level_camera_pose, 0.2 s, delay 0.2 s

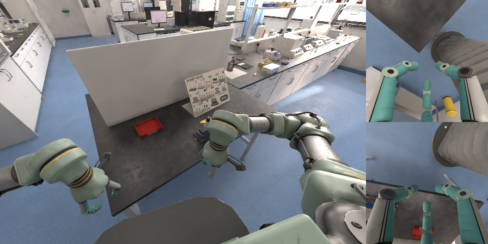R 115 500 262, 0 100 0, -96 0 -27, 40, tips 0 -29 146, 24 14 146, -24 14 146. L -270 500 154, 0 100 0, 96 0 27, 41, tips 0 29 147, 25 -14 147, -25 -15 146. Base. Head -16 43. Camera 1532, 0 69 72, 100 0 0
R529625315500600500404500473040t500500500i500500500m500500500 L433625289500600500596500527041t500500500i500500500m500500500 B500500500 E500500

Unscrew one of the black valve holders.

R528625315500600500404500473041 L432625288 B512483494
